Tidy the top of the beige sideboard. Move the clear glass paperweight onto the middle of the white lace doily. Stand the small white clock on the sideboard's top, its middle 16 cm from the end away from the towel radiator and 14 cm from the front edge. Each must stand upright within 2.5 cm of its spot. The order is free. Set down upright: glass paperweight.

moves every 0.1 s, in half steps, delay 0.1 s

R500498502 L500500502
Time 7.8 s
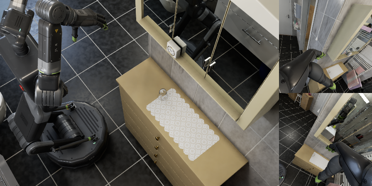C563 R447720431500600500579500561096t515488623i521606624m504606625r487607622l472604602e414736375 L421718535535554424410499457096t515512623i521394624m504394625r487393622l472396602e350764570

R510502501504506500500
R526508499510514499500
R542516497514524498500
R552520498518530498500 L502498500
R556520498520532498500
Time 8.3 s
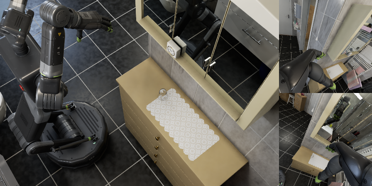C563 R454723431501600509587495548096t515488623i521606624m504606625r487607622l472604602e415738371 L421718535535554424410499457096t515512623i521394624m504394625r487393622l472396602e350764570

R556520498520534496500
R556520498520534496500
R554520500522534496500
R554520500522534498500
R554522498520534498500
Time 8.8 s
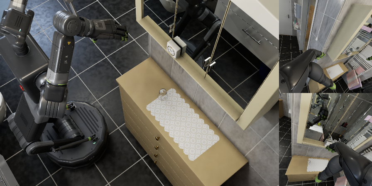C563 R468728431509596525597486519096t515488623i521606624m504606625r487607622l472604602e417743366 L421718535535554424410499457096t515512623i521394624m504394625r487393622l472396602e350764570

R554522498520534498500
R554522500520534496500
R554520500520534496500
R554520500520534496500
R554522500520534498500
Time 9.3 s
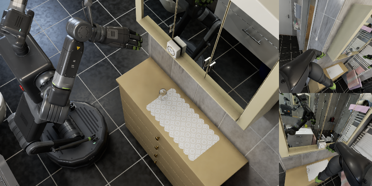C563 R484734430522590538597483483096t515488623i521606624m504606625r487607622l472604602e418745363 L421718535535554424410499457096t515512623i521394624m504394625r487393622l472396602e350764570

R554522500520532498500
R554522500520534496500e524510499
R553522502520534496500e528510501
R555522502522534498500
R555522502522534498500
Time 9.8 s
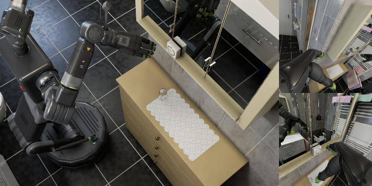C563 R499740431536581546587487453096t515488623i521606624m504606625r487607622l472604602e423747364 L421718535535554424410499457096t515512623i521394624m504394625r487393622l472396602e350764570

R552520500520534496500
R553522502520534496500
R553522502520534496500e528502519
R553522502520534498500e534504520
R550520501520532498500
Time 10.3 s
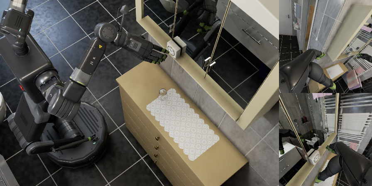C563 R513746431552572546569496428096t515488623i521606624m504606625r487607622l472604602e428746368 L421718535535554424410499457096t515512623i521394624m504394625r487393622l472396602e350764570

R544516501516526498500
R528512503512518497500
R510504503
hold
hold
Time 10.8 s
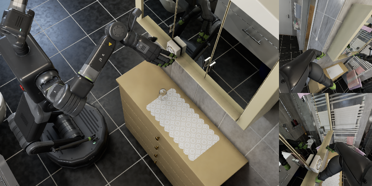C563 R519748431558568545561500421096t515488623i521606624m504606625r487607622l472604602e431745371 L421718535535554424410499457096t515512623i521394624m504394625r487393622l472396602e350764570

hold
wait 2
R498496502
R496496502
hold
hold
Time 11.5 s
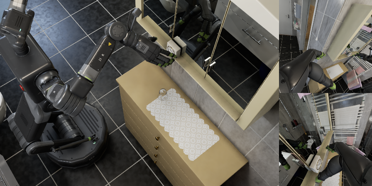C563 R519748431558568545561500421096t515488623i521606624m504606625r487607622l472604602e431745372 L421718535535554424410499457096t515512623i521394624m504394625r487393622l472396602e350764570

hold
R507506505t500503501i500497501m500497500r500497500l500498501e514506502
R513516513500502502500t500504501i500495501m500495500r500495500l500497502e527514505
R524530519t500505501m500495500r500495500e531514511
R531536525t500505500i500495500m500495500r500495500
R533540527t500504501i500498500m500499500r500496500l500496502
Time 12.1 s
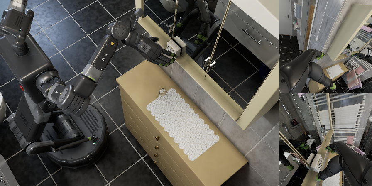C563 R522752433558568544560501420093t515493624i521600625m504601625r488601622l472602604e436747373 L421718535535554424410499457096t515512623i521394624m504394625r487393622l472396602e350764570

R531538525t500512502i500494501m500497500
R524530519t500503500i500499500m500499500
R516520514t500508501i500496501m500497501
R507508507t500495499i500502500m500499500l500501500
Rl501500500
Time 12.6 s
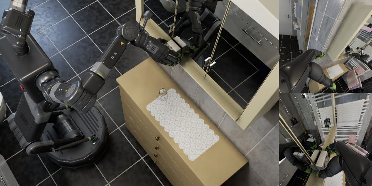C563 R529760438558568544560501420079t515502626i521595626m504598626r488598622l472598606e440748377 L422718535535554424410499457096t515512623i521394624m504394625r487393622l472396602e350764570

Ri500502499
hold
hold
hold
Rt500501500i500497500m500497500r500497500l500498501
Rt500507500i500491500m500492500r500492500l500493503
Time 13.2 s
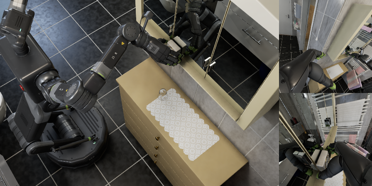C563 R529760438558568544560501420085t515497625i521596625m504597625r488597622l473597606e440748377 L421718535535554424410499457096t515512623i521394624m504394625r487393622l472396602e350764570

Rt500511500i500488500m500488500r500488500l500489503
Rt500510500i500488500m500488500r500488500l500489502
Rt500509500i500489500m500488500r500488500
Rt500509500i500495500m500495500r500495500l500495500
Rt500499500i500499500m500501500r500495500l500495500
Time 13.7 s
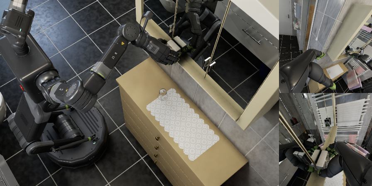C563 R529760438558568544560501420059t515508625i521581625m504582626r488580622l473583609e440748377 L421718535535554424410499457096t515512623i521394624m504394625r487393622l472396602e350764570

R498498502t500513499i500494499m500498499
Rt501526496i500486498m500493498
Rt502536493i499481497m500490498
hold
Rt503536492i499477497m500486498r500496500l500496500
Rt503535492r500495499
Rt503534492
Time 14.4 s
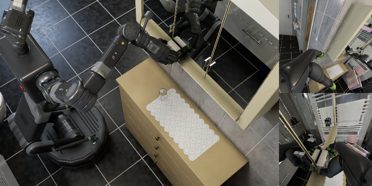C563 R529760439558568544560500420056t515511625i521581625m504582625r487577622l473577609e440748377 L421718535535554424410499457096t515512623i521394624m504394625r487393622l472396602e350764570

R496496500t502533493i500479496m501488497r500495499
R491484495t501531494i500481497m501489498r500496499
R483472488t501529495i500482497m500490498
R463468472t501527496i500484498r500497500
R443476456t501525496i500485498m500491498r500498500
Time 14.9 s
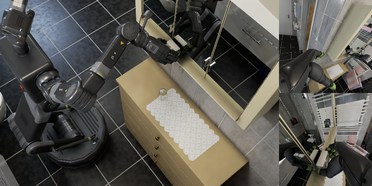C563 R527757437558568544560500420057t515510625i521581626m504581625r487573621l473575609e438748374 L422718535535554424410499457096t515512623i521394624m504394625r487393622l472396602e350764570

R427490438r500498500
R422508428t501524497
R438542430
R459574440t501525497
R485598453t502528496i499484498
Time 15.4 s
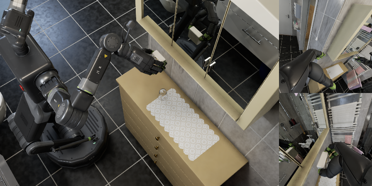C563 R511760421558568545560500420057t515509625i521581626m504581625r487571621l473575609e432761356 L421718535535554424410499457096t515512623i521394624m504394625r487393622l472396602e350764570

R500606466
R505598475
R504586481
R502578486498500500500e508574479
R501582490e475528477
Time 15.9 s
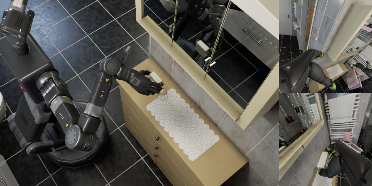C563 R511784413558568545561501421057t515510625i521581626m504581625r487571621l473575609e437787347 L422718535535554424410499457096t515512623i521394624m504394625r487393622l472396602e350764570

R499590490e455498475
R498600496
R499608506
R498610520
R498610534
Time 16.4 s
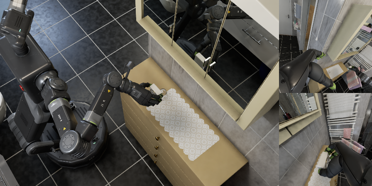C563 R511809412558568545561500421057t515510625i521581626m504581625r487571621l473575609e431787343 L421718535535554424410499457096t515512623i521394624m504394625r487393622l472396602e350764570

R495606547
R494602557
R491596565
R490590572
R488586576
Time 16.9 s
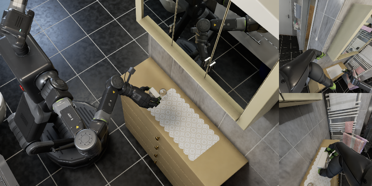C563 R510836425558568544561500421057t515510625i521581626m504581625r487571621l473575609e447802351 L421718535535554424410499457096t515512623i521394624m504394625r487393622l472396602e350764570

R489584580
R489578584
R487578586
R485576588
R485576588e523588586
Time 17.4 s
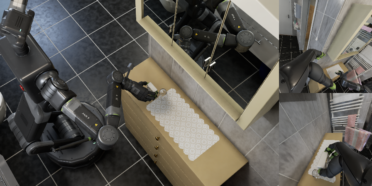C563 R507859447558568544561500420057t515510625i521581626m504581625r487571621l473575609e459831370 L422718535535554424410499457096t515512623i521394624m504394625r487393622l472396602e350764570

R487574588
R487574586
R487576584
R488578578
R491576563
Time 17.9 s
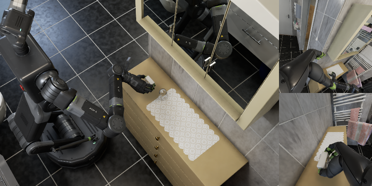C563 R505879469558568544561500420057t515510625i521581626m504581625r487571621l473575609e460850391 L421718535535554424410499457096t515512623i521394624m504394625r487393622l472396602e350764570

R495572545e471558545
R497566528t503529495i499483497m501490498r500501500e461558530
R498564520e460552522
R501554512e466540516
R501544506e473530509
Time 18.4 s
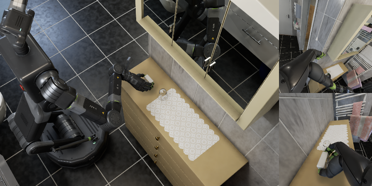C563 R504896477558569544561500420057t515510625i521581625m504581625r487572621l473575609e452863399 L421718535535554424410499457096t515512623i521394624m504394625r487393622l472396602e350764570

R500524500t502528495r500499500
R498508498
hold
R498498500t501527496i500484498
hold
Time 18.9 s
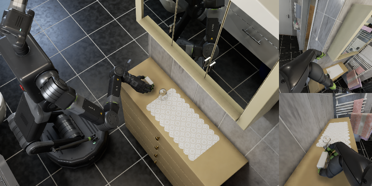C563 R504900477558568544561500420057t515510625i521581625m504581625r487571621l473575609e450865400 L421718535535554424410499457096t515512623i521394624m504394625r487393622l472396602e350764570

R500498500
R500502500
R500506500
R498510500500498500500
R498512500
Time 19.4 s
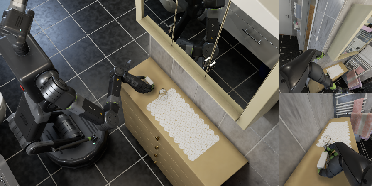C563 R505901478558568545561500421057t515510625i521581626m505581625r487571621l473575609e449865400 L421718535535554424410499457096t515512623i521394624m504394625r487393622l472396602e350764570

R498496498500500500500
hold
hold
hold
hold
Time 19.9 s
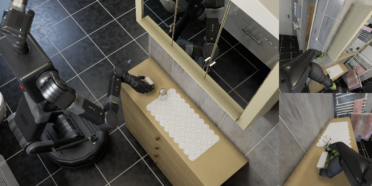C563 R505900478558568545561500421057t515510625i521581626m504581625r487571621l473575609e449865400 L422718535535554424410499457096t515512623i521394624m504394625r487393622l472396602e350764570

hold
R500498500t501513499i500492499m500495499
Rt501500500i500499500m500499500
Rt500499500i500501500m500501500r500501500l500501500
Rt500499500i500502500m500502500r500502500l500502500
Rt500499500i500502500m500503500r500503500l500503500
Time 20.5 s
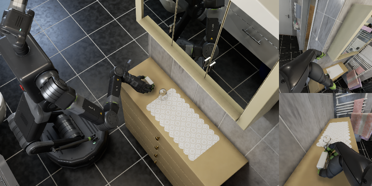C563 R505900478558568545561500421061t515507624i521583626m504583625r487572621l473576609e449865400 L421718535535554424410499457096t515512623i521394624m504394625r487393622l472396602e350764570

Rt500498500i500503500m500503500r500504500l500504500
Rt500494500i500508500m500508500r500513500l500512500
Rt500492500i500510500m500510500r500517501l500514499
Rr500516500
Rt500497500l500506498
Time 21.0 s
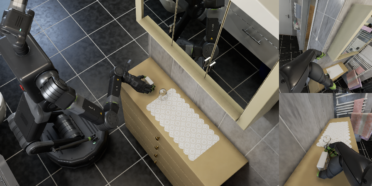C563 R505900478558568545561500421080t515499625i522593626m504594625r487591622l472592608e449865400 L421718535535554424410499457096t515512623i521394624m504394625r487393622l472396602e350764570

R493492495r500504500
R485478490t500501500l500503499
R474462481
R463446472e487504471
R465436458498498500500
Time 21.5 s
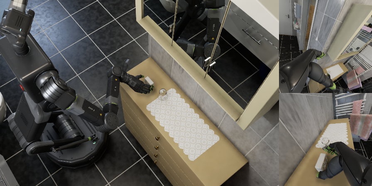C563 R500894474558568545561500421080t515499625i522594626m504594625r487595622l472596607e448865396 L421718535535554424410499457096t515512623i521394624m504394625r487393622l472396602e350764570

R480434446498494502500
R515444434496488502500
R551466428494480505500
R575480427495478507500e518414404
R579488431495478507500
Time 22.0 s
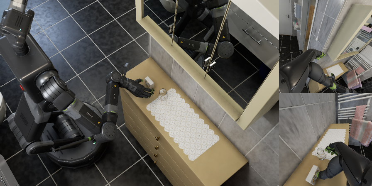C563 R506883458550572549570499429080t515499625i522594626m504594625r487595622l472596607e451852377 L421718535535554424410499457096t515512623i521394624m504394625r487393622l472396602e350764570

R566490442494482505500
R550492458496486504500
R529494475498490502500
R513496489
hold
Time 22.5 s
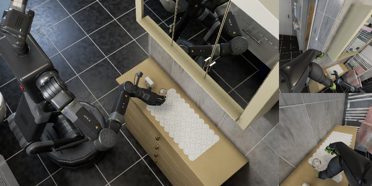C563 R517882449542574552578500437080t515499625i522594626m504595625r487595622l472596607e452840366 L421718535535554424410499457096t515512623i521394624m504394625r487393622l472396602e350764570

hold
hold
R503508508t500504500i499496500m500495500r500495500l500496502
R510520515
R517532524t500504500i500496500m500495500r500495500l500496502
R521538530t500504500i500496500m500496500r500496500l500496501
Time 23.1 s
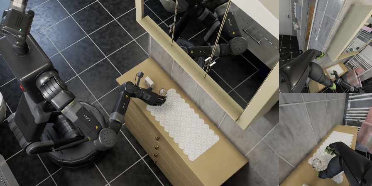C563 R519885451542574552578500437073t515503625i521590626m504590625r487590622l472592608e452844370 L421718535535554424410499457096t515512623i521394624m504394625r487393622l472396602e350764570

R524544532t499500500i500501500m499500500
R521542530t500508500i500496500m500498500e504532540
R517532524t500501500i500498500e506522534
R512522517t500505500m500498500
R505510508t500499500l500502499
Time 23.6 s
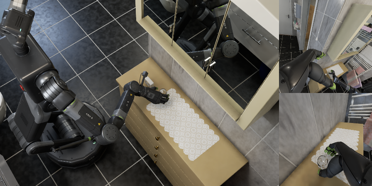C563 R524895458542574552578500437064t515508625i521586626m504587625r487587622l473585610e452851378 L422718535535554424410499457096t515512623i521394624m504394625r487393622l472396602e350764570

hold
R498498500
Rl499505499
hold
hold
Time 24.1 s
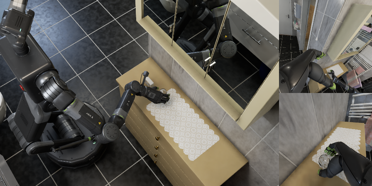C563 R525896459542574552578500437064t515508625i521586626m504586625r487587622l473587610e452852379 L421718535535554424410499457096t515512623i521394624m504394625r487393622l472396602e350764570

Rl499503499
R498496498
hold
R500498498500502500500
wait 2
R498496500
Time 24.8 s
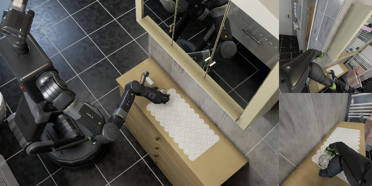C563 R525896458543574552577500436064t515508625i521586626m504586625r487587622l473588610e452852379 L422718535535554424410499457096t515512623i521394624m504394625r487393622l472396602e350764570

Rt500505500i500495500m500494500r500495500l500498500
Rt500510500i500489500m500489500r500489500l500492500
Rt500511500i500489500m500488500r500488500l500493499
Rt500510500i500488500m500488500r500488500l499495498
Rt500510500i500494500m500495500r500495500l499494499
Rt500498500i500494500m500499500r500495500l500496500
